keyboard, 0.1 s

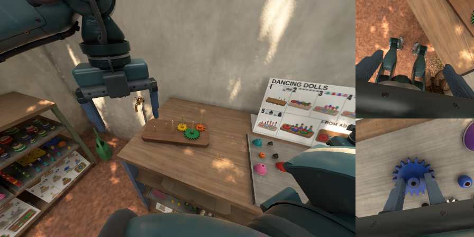R 642 450 273, 0 100 0, 93 0 -37, 36. L -112 172 217, 0 100 0, 92 0 39, 110. Base. Camera 483, 0 62 78, 100 0 0

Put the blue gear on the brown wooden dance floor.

R> x6
